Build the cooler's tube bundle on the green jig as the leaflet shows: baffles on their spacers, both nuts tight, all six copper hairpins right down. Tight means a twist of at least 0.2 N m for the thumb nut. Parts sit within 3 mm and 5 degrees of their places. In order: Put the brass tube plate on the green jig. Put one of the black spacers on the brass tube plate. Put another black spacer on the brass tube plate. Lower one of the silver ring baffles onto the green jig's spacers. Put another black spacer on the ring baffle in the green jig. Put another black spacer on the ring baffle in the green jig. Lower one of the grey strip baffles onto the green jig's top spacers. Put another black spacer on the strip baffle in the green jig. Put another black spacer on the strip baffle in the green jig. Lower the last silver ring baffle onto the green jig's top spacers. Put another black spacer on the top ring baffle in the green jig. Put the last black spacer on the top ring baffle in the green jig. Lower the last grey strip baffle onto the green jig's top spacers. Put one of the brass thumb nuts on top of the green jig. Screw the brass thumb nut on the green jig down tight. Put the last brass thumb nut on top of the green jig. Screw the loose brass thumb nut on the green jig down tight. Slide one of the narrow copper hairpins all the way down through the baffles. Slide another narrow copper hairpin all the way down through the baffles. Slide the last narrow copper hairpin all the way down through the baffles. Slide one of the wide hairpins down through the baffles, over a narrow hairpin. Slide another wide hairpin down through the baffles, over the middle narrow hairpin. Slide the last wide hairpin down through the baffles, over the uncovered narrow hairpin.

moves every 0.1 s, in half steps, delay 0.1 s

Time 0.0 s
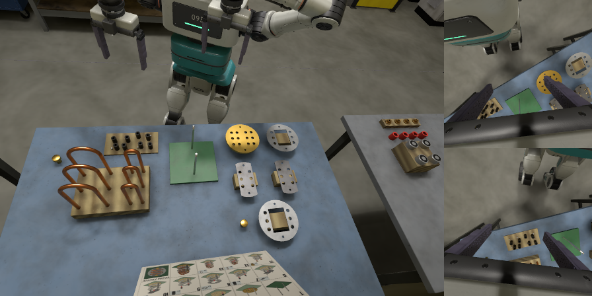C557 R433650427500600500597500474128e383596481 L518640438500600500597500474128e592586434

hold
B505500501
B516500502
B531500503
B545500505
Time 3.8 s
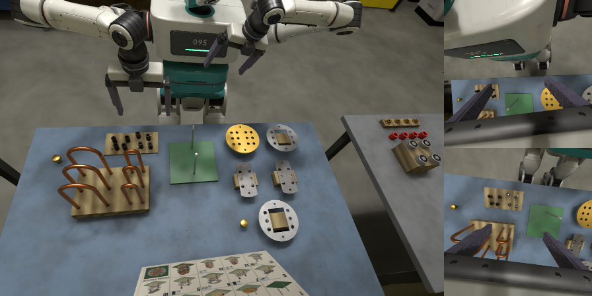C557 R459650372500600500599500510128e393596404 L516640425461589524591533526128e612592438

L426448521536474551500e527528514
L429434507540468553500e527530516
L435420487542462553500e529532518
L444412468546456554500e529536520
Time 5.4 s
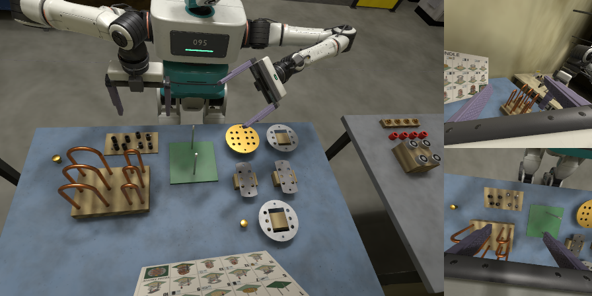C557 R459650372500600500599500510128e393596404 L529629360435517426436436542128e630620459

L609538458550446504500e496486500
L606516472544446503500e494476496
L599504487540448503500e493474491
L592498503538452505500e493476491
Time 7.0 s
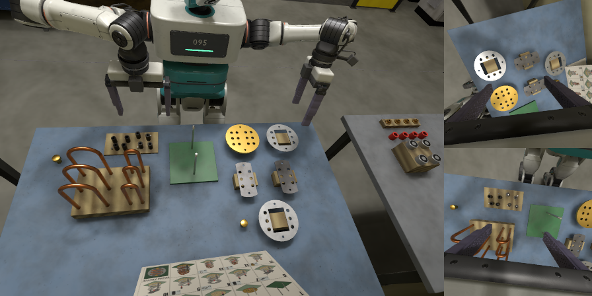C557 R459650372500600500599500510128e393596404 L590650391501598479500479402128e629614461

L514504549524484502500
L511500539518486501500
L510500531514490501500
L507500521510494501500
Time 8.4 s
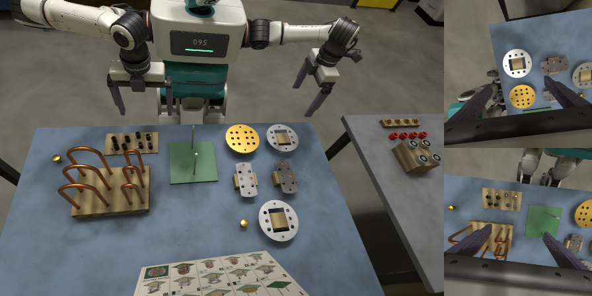C557 R462651373503600502599496510128e393597403 L594651403500600500514500401128e630615462

R551506520507506482500e506498496
R564504527512508479500e508496497
R576500534514510475500e508500495
R585496538518514471500e511504491
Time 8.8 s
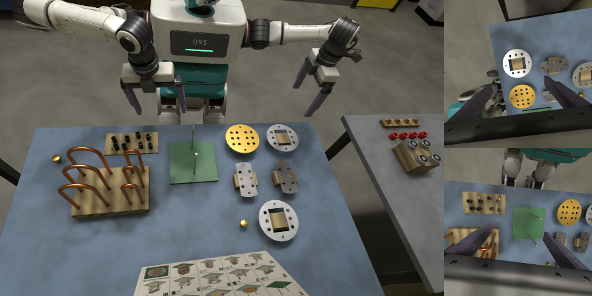C557 R476651379519598509598481503128e395596402 L594651403500600500514500401128e630615462

R595492545522516468500e511506489
R605484550527520466500e513506487
R610474554533522464500e515508485
R612464556539526463500e515510485
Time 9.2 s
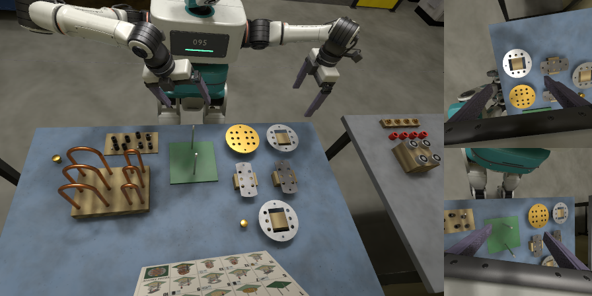C557 R498648389544587522590459483128e398597399 L594651403500600500514500401128e630615462

R614452557545530463500e515510485
R614440553551534464500e517510485
R613430544557538466500e519512483
R608422534564540469500e519512483
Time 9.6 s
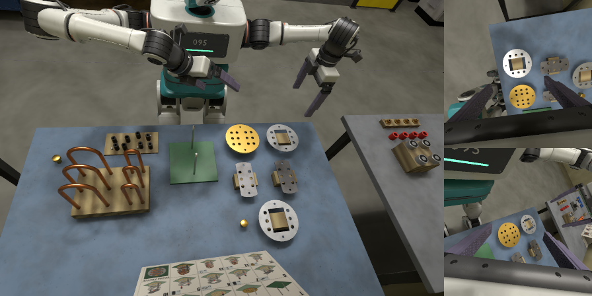C557 R523636400571561535569452445128e403599396 L594651403500600500514500401128e630615462

R601416519570542469500e519516481
R594418501576546473500e519520481
R586424482580548478500e521520482
R577436466586550482500e523520482
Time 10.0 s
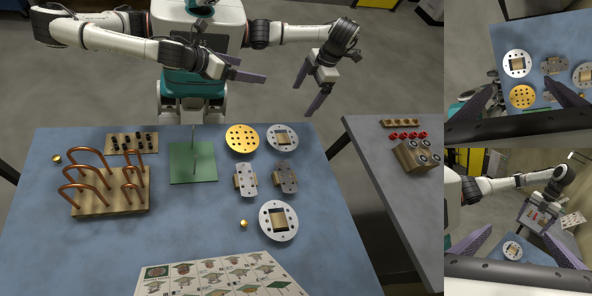C557 R544619401591526532536484408128e408601392 L594651403500600500514500401128e629615462

R566450449589552486500e523520482
R555472434591552491500e525522482
R544498423591552495500
R530526416592554499500
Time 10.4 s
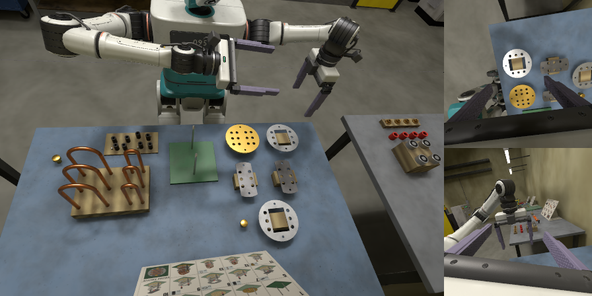C557 R556612388600507504500547412128e414605389 L594651403500600500514500401128e630615462

R518550415592556503500e527526482
R504568416590558507500
R488580417585562510500
R472578418581564512500e527502494
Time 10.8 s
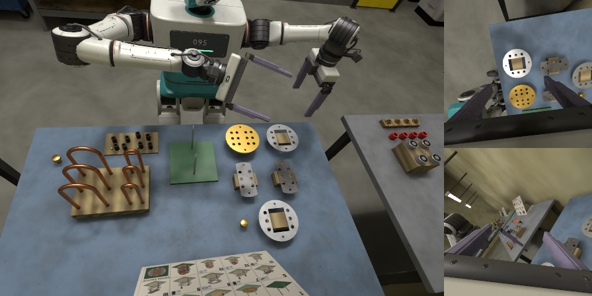C557 R557626369593521469470590468128e420608386 L594651403500600500514500401128e630615462

R459572427575564514500e526494498
R450564444567560515500e526486502
R442556466561556517500e524480504
R439552487559552518500e524480504
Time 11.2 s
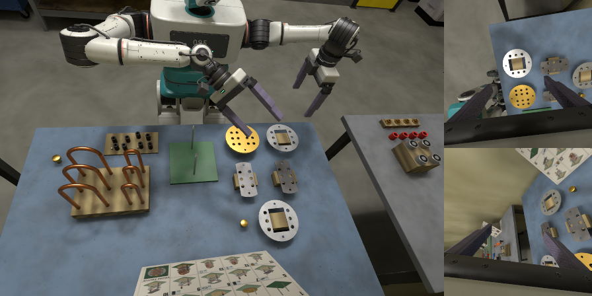C557 R547640357570552451461586534128e425606386 L594651403500600500514500401128e630615462

R437550507555548522500e524480506
R436546527552544524500
R437538541548540524500
R440530552544534523500
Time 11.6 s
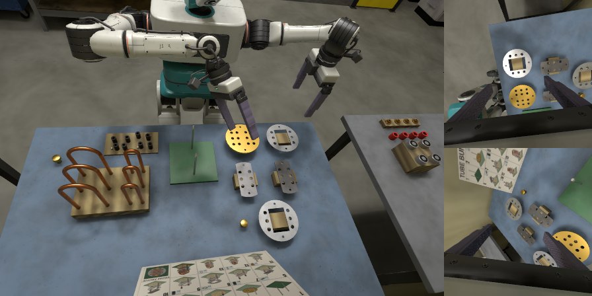C557 R533650362543580458468557576128e429602387 L594651403500600500514500401128e630615462

R441522560542530525500
R445514562538524525500
R449506562534520525500
R453500561530518522500
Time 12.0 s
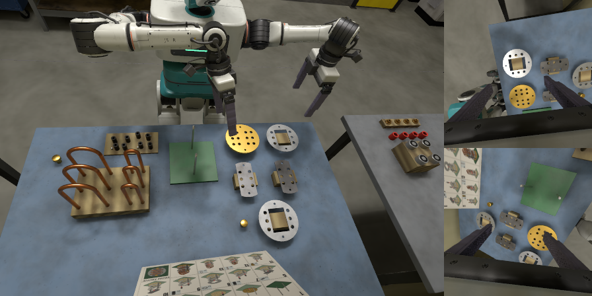C557 R521654376521595478477527594128e432600388 L594651403500600500514500401128e630615462

R458496557527514520500
R464492550523510520500
R469490542519508517500
R475492536515506513500 L500500500
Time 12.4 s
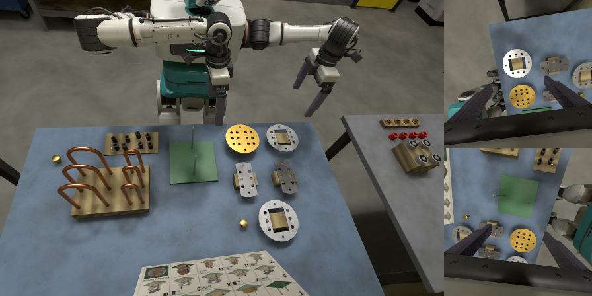C557 R513652387506600494484507598128e435598389 L594651403500600500514500401128e630615462

R480492527511504511500
R485494519507504509500
R493496512504502504500
hold
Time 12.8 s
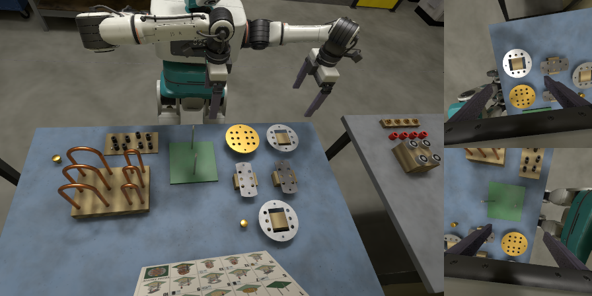C557 R509651392500600500486500599128e436597389 L594651403500600500514500401128e630615462

hold
hold
R508512501 L490510499
R520526501500500498500 L480524497
R530552502 L470552496500498502500
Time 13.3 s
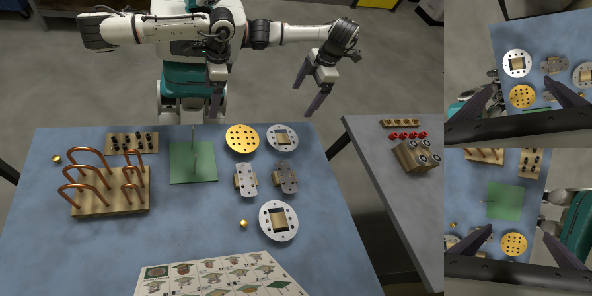C557 R511652392500600500486500599128e437598389 L592652403500600500514500401128e629615461

R538578505502500498460 L462578493500498504460
R542596507502500496460e529540484 L458594493500500504460
R544602505500500496460e531542486 L456600493500500504460
R542602505500500496500e533546488 L458602495500500504500
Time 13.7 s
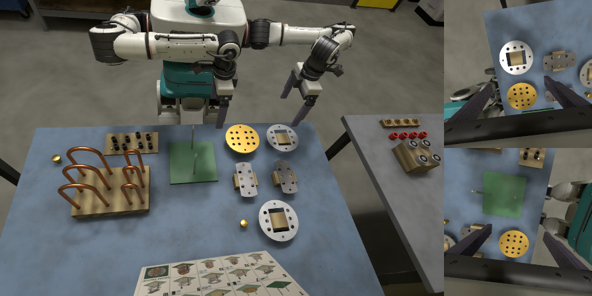C557 R519670393502600501486499599128e444607385 L584670402498600500514500401128e630619460

R540604505500500496500e535548491 L460604495500500504460
R538602505500500494460 L462600493498500504462
R532594504500500494471 L468594496498500504500
R520574503 L480576497e497510482
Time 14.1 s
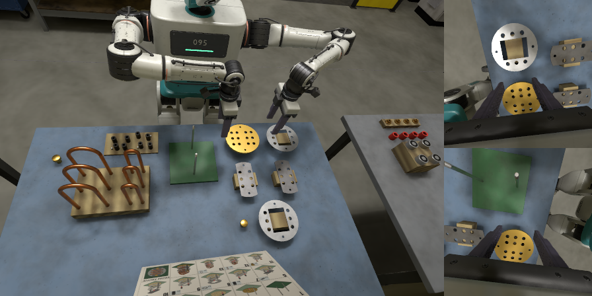C557 R527692394504600502486499599061e451618384 L575692401496600500514501401060e630622455

R510554501 L490554497e501504492
R502528500 L496528500e500502498
R500508500 L498508500500500502500
hold
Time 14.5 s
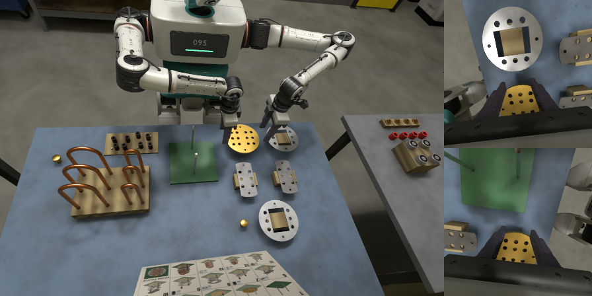C557 R529702394505600502486499599060e453622383 L573702401495600500514500401060e629623453

hold
R502520500 L496520500
R504540502498500500500 L492540497
R504542500 L494542498
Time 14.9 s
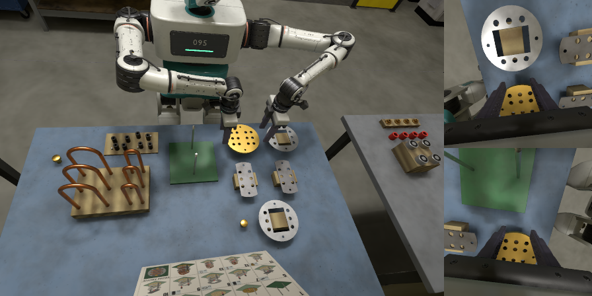C557 R530705394505600501486499599060e453624383 L573705401495600500514501401060e629623451

R504532500 L496532498
R510518501 L490518499498500500500
R518506503 L482506499e497508486
R522500504 L478500496
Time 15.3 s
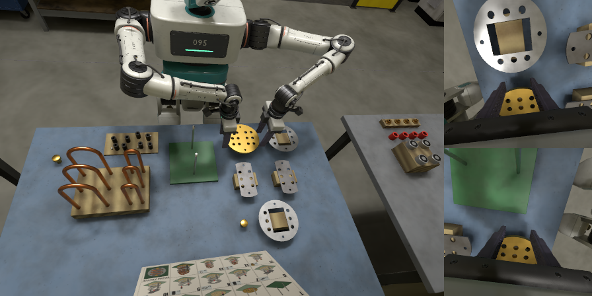C557 R531711394505600501486500599060e456627383 L571711400495600500514500401060e629625449

R530498504 L470500496
L470500496
R532500506
hold
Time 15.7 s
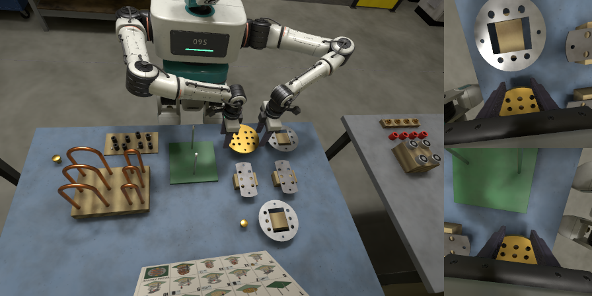C557 R531711394500600500485500599061e459627384 L571711400499600500514501401060e628624446

hold
R528480504 L468480494
R524458500 L465458489
R515434489e480462499 L453436479
